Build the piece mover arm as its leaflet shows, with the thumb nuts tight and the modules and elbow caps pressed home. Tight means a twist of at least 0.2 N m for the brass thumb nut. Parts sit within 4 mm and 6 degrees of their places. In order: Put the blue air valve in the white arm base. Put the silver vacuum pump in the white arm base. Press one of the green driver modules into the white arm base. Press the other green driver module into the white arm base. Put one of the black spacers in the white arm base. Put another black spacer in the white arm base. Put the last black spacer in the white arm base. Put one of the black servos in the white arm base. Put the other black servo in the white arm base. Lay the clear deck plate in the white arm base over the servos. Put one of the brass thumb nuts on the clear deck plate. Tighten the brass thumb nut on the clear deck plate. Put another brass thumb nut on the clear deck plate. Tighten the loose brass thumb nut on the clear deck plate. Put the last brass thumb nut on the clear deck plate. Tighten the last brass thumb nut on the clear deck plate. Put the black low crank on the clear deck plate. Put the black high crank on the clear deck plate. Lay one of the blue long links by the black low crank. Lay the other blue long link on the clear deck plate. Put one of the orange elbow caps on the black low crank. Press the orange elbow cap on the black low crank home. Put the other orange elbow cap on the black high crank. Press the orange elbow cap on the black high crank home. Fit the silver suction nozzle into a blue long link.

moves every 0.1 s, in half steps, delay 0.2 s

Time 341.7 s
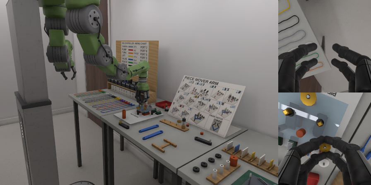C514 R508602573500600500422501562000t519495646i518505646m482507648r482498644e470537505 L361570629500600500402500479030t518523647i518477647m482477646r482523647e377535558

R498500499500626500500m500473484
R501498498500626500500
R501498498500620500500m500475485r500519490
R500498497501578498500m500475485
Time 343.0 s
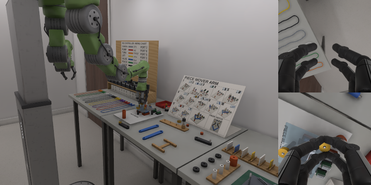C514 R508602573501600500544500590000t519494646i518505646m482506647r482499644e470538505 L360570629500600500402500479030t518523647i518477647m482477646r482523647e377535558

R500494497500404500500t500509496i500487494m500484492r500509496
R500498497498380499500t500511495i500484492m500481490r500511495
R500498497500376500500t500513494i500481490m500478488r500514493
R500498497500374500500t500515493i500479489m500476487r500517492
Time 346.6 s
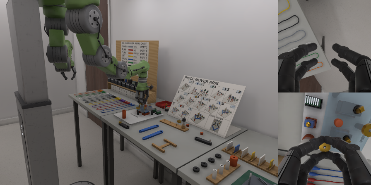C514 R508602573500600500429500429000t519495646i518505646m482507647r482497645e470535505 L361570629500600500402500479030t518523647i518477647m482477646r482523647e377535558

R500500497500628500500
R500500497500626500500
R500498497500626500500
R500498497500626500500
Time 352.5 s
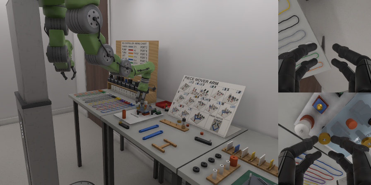C514 R504602574480598503484500401023t519480647i518520646m482514647r482486647e475532507 L361570629500600500402500479030t518523647i518477647m482477646r482523647e377535558

Rm500495500r500505500
R501500496m500495500r500505500
Rm500495500r500505500
Rt500511496i500487496m500488494r500512494
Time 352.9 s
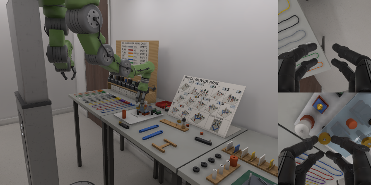C514 R504602574480598503484500401024t519481647i518520646m482509647r482491647e475532507 L361570629500600500402500479030t518523647i518477647m482477646r482523647e377535558

R500500497t500521491i500474489m500476485r500524485
Rt500528486i500464481m500467476r500533476
Ri500466482r500531478
Rm500468478r500531478
Ri500466482
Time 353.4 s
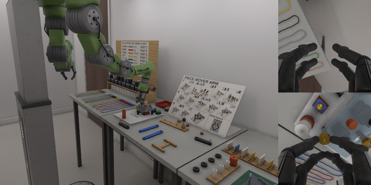C514 R504602574480598503485500401019t519483646i518518646m482505645r482495645e475532507 L361570629500600500402500479030t518523647i518477647m482477646r482523647e377535558

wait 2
R500498500500520500500
R500498503500540500500
R500498503500550500500
R500498503500546500500
R496498502502530501500
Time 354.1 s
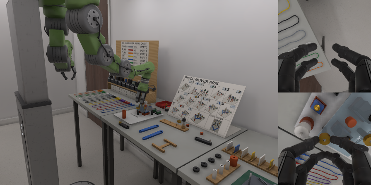C514 R504602574481598506472500404019t518483646i518518646m482505645r482495645e475533506 L361570629500600500402500479030t518523647i518477647m482477646r482523647e377535558

hold
hold
hold
R494498501500514500500
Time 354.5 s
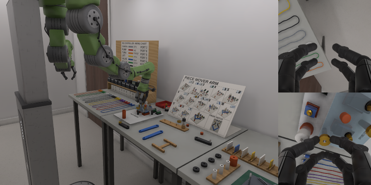C514 R505602575482598510452500412018t519484646i518518646m482505645r482495645e474535504 L361570629500600500402500479030t518523647i518477647m482477646r482523647e378535558

R495498504500528500500
R496498505500534500500
R498498503502532501500
R497498500502522501500
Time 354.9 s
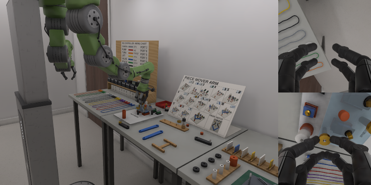C514 R505602575484598511444500417018t519484646i518518646m482505645r482495645e473536503 L361570629500600500402500479030t518523647i518477647m482477646r482523647e377535558

hold
hold
R499498502500524500500
R500498503500544500500
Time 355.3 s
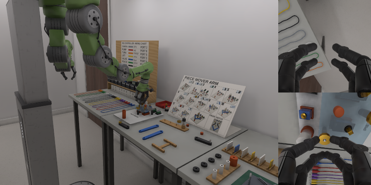C514 R505602576485598514432500427018t518484646i518518646m482505645r482495645e472537502 L361570629500600500402500479030t518523647i518477647m482477646r482523647e377535558

R499496502502536501500
hold
R497498500
hold
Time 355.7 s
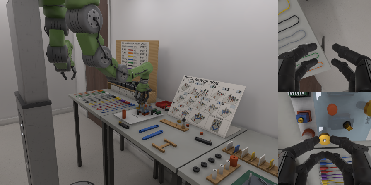C514 R506602576488598517419500442018t518483646i518518646m482505645r482495645e471539501 L361570629500600500402500479030t518523647i518477647m482477646r482523647e377535558

R497498500500504500500
R499498502500524500500
R500498503500542500500t500525488i499465481
R500496503500534500500
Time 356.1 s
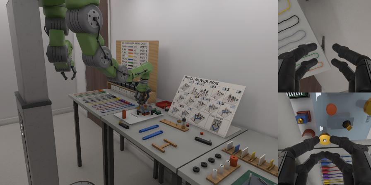C514 R506602577488598517418500443018t518484646i518518646m482505645r482495645e471539501 L361570629500600500402500479030t518523647i518477647m482477646r482523647e377535558

hold
hold
hold
R500498500503524500500
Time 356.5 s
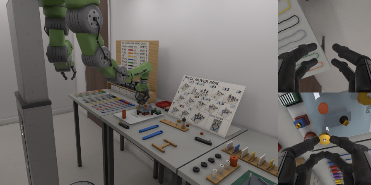C514 R506602577492598518408500461018t518483646i518518646m482505645r482495645e470540500 L361570629500600500402500479030t518523647i518477647m482477646r482523647e377535558

R502498501503544500500
R502496501500536500500i499466481
Ri499466481
Ri498466481
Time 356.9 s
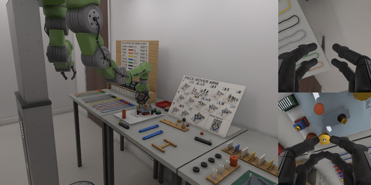C514 R507602577495598520403500474018t517483646i518518645m482505645r482495645e469541499 L361570629500600500402500479030t518523647i518477647m482477646r482523647e377535558

Ri498466481
Rt501520491i499473487m500475485r500525485
Rt500507498i499490497m500491496r500509496
Rt500499500i500501500m500501500r500499500
Rt500499500i500501500m500501500r500499500
Rt500499500i500502500m500501500r500499500
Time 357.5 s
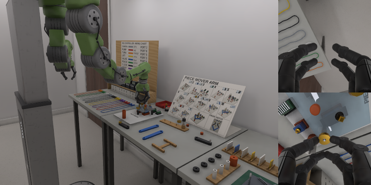C514 R507602577496598520402500480020t517482647i518518646m482506646r482495646e469541499 L361570629500600500402500479030t518523647i518477647m482477646r482523647e377535558

Rt500499499m500501499r500498499
Rt500495500i500505500m500507500r500493500
Rt501492499i500508500m500515500r500485500
Rt501495500i500506500m500514501r500486501
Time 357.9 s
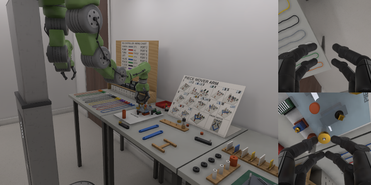C514 R507602578496598520402500481024t517480647i518520646m482508646r482492645e469541499 L361570629500600500402500479030t518523647i518477647m482477646r482523647e377535558

Rt501499500i500503501m500510501
Rt500503501i500499501r500495501
R500500497t500503500i500497500m500502500
Ri500497500r500496501
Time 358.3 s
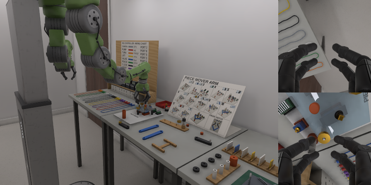C514 R507601578496598520402500481036t518474647i518527646m482522646r482479646e469541499 L361570629500600500402500479030t518523647i518477647m482477646r482523647e377535558

Rm500501500
Rr500495501
R501498496
R500484497r500494501
R500468497500492500500
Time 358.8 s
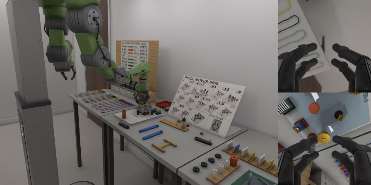C514 R507601578496598520402500481031t518477647i518524647m482523646r482479646e469541499 L360570629500600500402500479030t518523647i518477647m482477646r482523647e377535558

R498462496502464501500r500498501
R494470491500434500500r500501500
R493488490500410500500r500503500
R491502488500398500500
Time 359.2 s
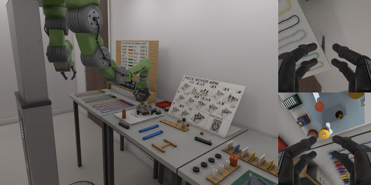C514 R507596577493598520406500465031t518477647i518524647m482523646r482474647e470540499 L361570629500600500402500479030t518523647i518477647m482477646r482523647e377535558

R493510490500398500500
R493510490500408500500
R493508492500430500500
R495504494500452500500
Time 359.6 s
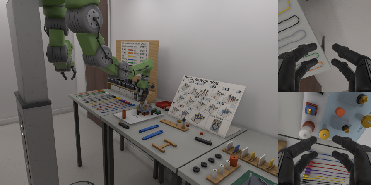C514 R505597575482598510450500413031t518477647i518524647m482523646r482476647e473535503 L361570629500600500402500479030t518523647i518477647m482477646r482523647e377535558

R496500495500476500500
R498498496500492500500
hold
hold
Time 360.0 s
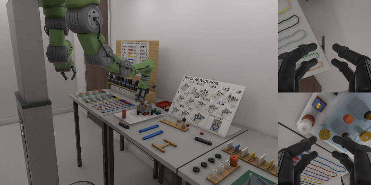C514 R504598574480598504478500402031t518477647i518524647m482523646r482477647e475532506 L361570629500600500402500479030t518523647i518477647m482477646r482523647e377535558

R500506497500500500500
R500514497500498500500
R499518494
R501516496
R501510496
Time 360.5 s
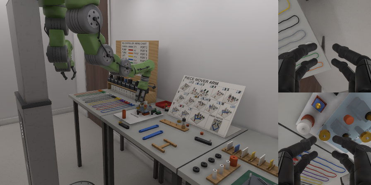C514 R504599574480598504479500402031t518477647i518524647m482523646r482477647e475532506 L361570629500600500402500479030t518523647i518477647m482477646r482523647e377535558

R500504497501498498500
hold
hold
Rt500505500i500495500m500495500r500506500
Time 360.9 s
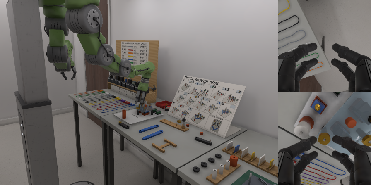C514 R504602574480598504479500402031t518477647i518524647m482523646r482477647e475532506 L361570629500600500402500479030t518523647i518477647m482477646r482523647e377535558

hold
Rt500505500i500495500m500495500r500506500
Rt501500500i500495500m500495500r500506500
Rt500499500i500499500m500495500r500506500
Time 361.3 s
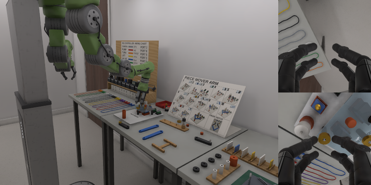C514 R504602574480598504480500402025t518480647i518521647m482520647r482480647e475532506 L361570629500600500402500479030t518523647i518477647m482477646r482523647e377535558

Rm500495500r500506500
Rm500495500r500506500
Ri500501500m500495500r500506500
Rm500495500r500506500
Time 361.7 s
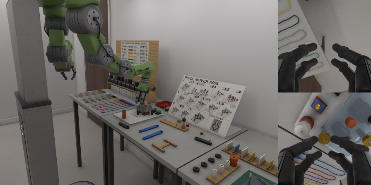C514 R504602574480598504480500402024t518479647i518520647m482515647r482487647e475532506 L361570629500600500402500479030t518523647i518477647m482477646r482523647e377535558

Rm500495500r500506500
Rm500495500
Rm500495500
Rt500510497i500487496m500487494r500514493
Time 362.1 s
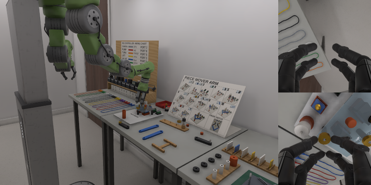C514 R504602574480598504480500402025t518479647i518520646m482509647r482493647e475532506 L361570629500600500402500479030t518523647i518477647m482477646r482523647e377535558

Rt500520492i500474489m500475485r500527484
Rt500526487i500464481m500466476r500536474
Rm500468477
Rt501525488i500465481m500467477r500535475
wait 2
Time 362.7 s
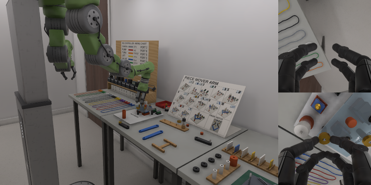C514 R504602574480598504480500402019t518483646i518518646m482505646r482496646e475532506 L360570629500600500402500479030t518523647i518477647m482477646r482523647e377535558

R503498500502520501500
R504498501502540501500
R504498501500548500500
R503498502500546500500
R502498501500530500500
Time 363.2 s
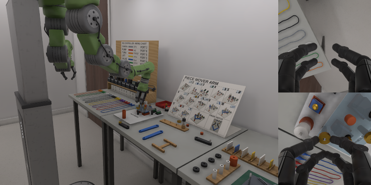C514 R504602575480598507468500405019t519483646i518518646m482505646r482496646e475534505 L360570629500600500402500479030t518523647i518477647m482477646r482523647e377535558

hold
hold
hold
R498498499500516500500
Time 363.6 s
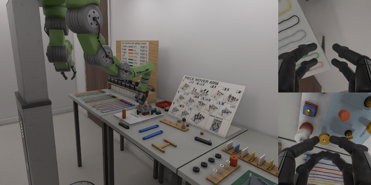C514 R505602575482598511448500415018t518483646i518517646m482505646r482496646e474535504 L361570629500600500402500479030t518523647i518477647m482477646r482523647e377535558

R500498500500530500500
R502498501501534498500
R502498501501532498500
R500498500500522500500
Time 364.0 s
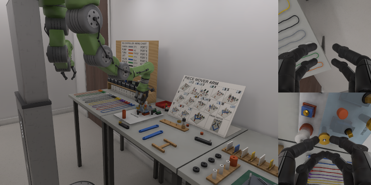C514 R505602576483598512440500420018t518483646i518517645m482505646r482496646e473536503 L361570629500600500402500479030t518523647i518477647m482477646r482523647e377535558

hold
hold
R500498497t500519492i500473488m500474485r500528483
Rt500507498i500490497m500491496r500510496
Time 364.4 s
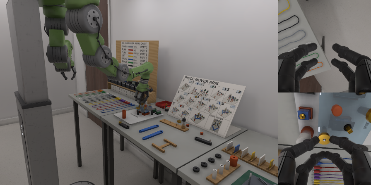C514 R505602576486598514429500430018t518483646i518517645m482505646r482496646e472537502 L361570629500600500402500479030t518523647i518477647m482477646r482523647e377535558

Rt500499500i500501500m500501500r500499500
Rt501499500
Rt501499499i500502499m500501499r500498499
Rt500498499i500502499m500501499r500498499
Rt500495500i500505500m500507500r500494500
Rt500492501i500508501m500514501r500487500
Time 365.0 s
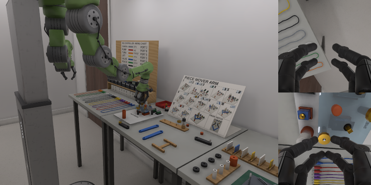C514 R505602576486598514429500430024t518480646i518520646m482508646r482493647e472537502 L361570629500600500402500479030t518523647i518477647m482477646r482523647e377535558

Rt501495501i500506501m500514501r500485500
Rt501499500i500503501
hold
Rm500502500
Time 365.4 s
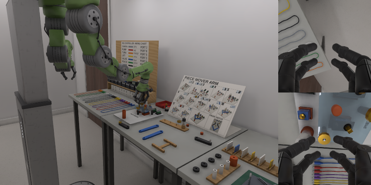C514 R505602576486598514429500430036t518474647i518526646m482520647r482481646e472538502 L361570629500600500402500479030t518523647i518477647m482477646r482523647e377535558

hold
hold
R500480497500496500500
R498462496500488497500i500501501
R498466493494454491500i500499500
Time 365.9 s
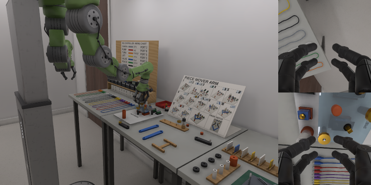C514 R505602576486598514429500430035t519475646i518526646m482523647r482477646e472537502 L361570629500600500402500479030t518523647i518477647m482477646r482523647e377535558

R491488488489420484500t500502500i500497500
R493502487490400480500
R493508487493400480500
R493508487496420482500
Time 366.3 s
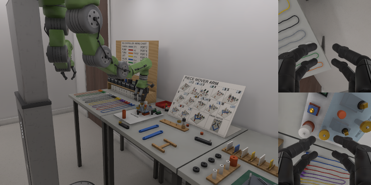C514 R504597575490599505461501408033t519476646i518525647m482523647r482477646e472535504 L361570629500600500402500479030t518523647i518477647m482477646r482523647e377535558

R493506490500444487500
R498502493500470493500
hold
hold
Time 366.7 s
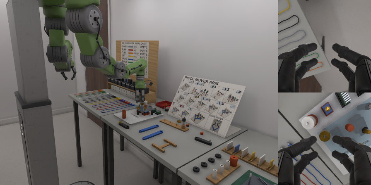C514 R503599573500600500512500401031t519477646i518524647m482523647r482477646e468535504 L360570629500600500402500479030t518523647i518477647m482477646r482523647e377535558

hold
R500506497
R500514497
R501518496
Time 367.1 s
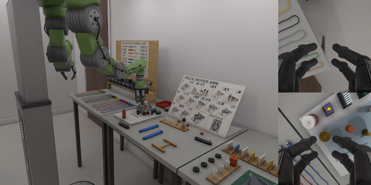C514 R503599573500600500513500401031t519477646i518524647m482523647r482477646e468535504 L361570629500600500402500479030t518523647i518477647m482477646r482523647e377535558

R501518496
hold
hold
hold
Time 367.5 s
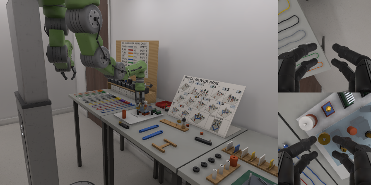C514 R504603572500600500513500401031t519477646i518524647m482523647r482477646e468536504 L361570629500600500402500479030t518523647i518477647m482477646r482523647e377535558

R500500497
Rt500502500i500497500m500497500r500502500
Rt500504500i500495500m500495500r500505500
Ri500495500m500495500
Rt500504500i500495500m500495500r500505500
Rt500504500i500495500m500495500r500505500
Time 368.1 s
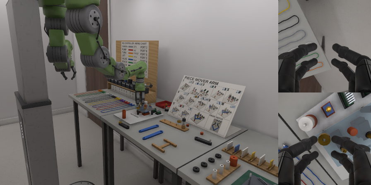C514 R504603572500600500513500401025t519479646i518521647m482520647r482479646e468536504 L361570629500600500402500479030t518523647i518477647m482477646r482523647e377535558

Rt500499500i500499500m500495500r500505500
Rm500495500r500505500
Ri500500499m500495500r500505500
Rm500495500r500505500
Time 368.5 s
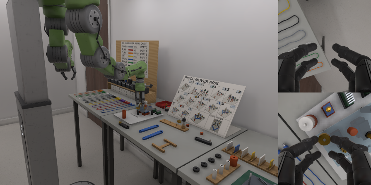C514 R504603572500600500513500401023t519480647i518519647m482515647r482485646e468536504 L361570629500600500402500479030t518523647i518477647m482477646r482523647e377535558

Rm500495500r500505500
Rm500495500r500505500
Rm500495500r500505500
Rm500498500r500503500
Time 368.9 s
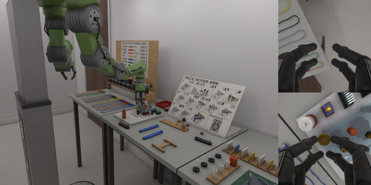C514 R504603572500600500513500401024t519479646i518520646m482509647r482491647e468536504 L361570629500600500402500479030t518523647i518477647m482477646r482523647e377535558

Rt500510497i500486495m500487493r500513493
Rt500520492i500472487m500474484r500526484
Rt500526488i500464481m500466477r500533477
hold
hold
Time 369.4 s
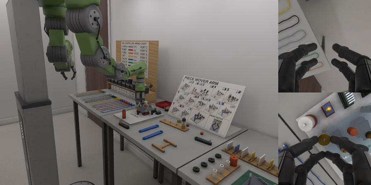C514 R504603572500600500513500401019t519482646i518517646m482505645r482495645e468536504 L361570629500600500402500479030t518523647i518477647m482477646r482523647e377535558

R499498502500520500500
R499498504500540500500
R501498506500548500500
R499498504500546500500
R499498502500530500500
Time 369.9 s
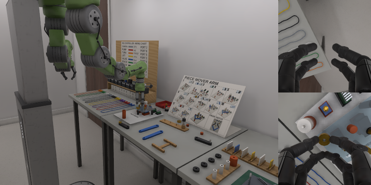C514 R504603573500600500500500400018t519483646i518517645m482505645r482495645e468536504 L361570629500600500402500479030t518523647i518477647m482477646r482523647e377535558

hold
hold
Rt501518492i500473488m500475485r500525485
Rt500506498i500490497m500491496r500509496
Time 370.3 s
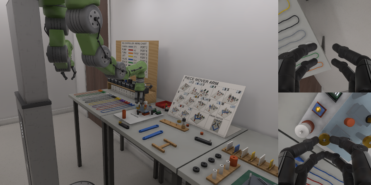C514 R504603574500600500479500402018t518483646i518517645m482505645r482495645e468535505 L361570629500600500402500479030t518523647i518477647m482477646r482523647e377535558

Rt500499500i500501500m500501500r500499500
Rt500499500m500501500r500499500
Rt500498500i500501500m500501500r500499500
Rt500498500i500502500m500502500r500498500
Rt500494500i500505500m500507500r500493500
Rt501493500i500508500m500514500r500486500
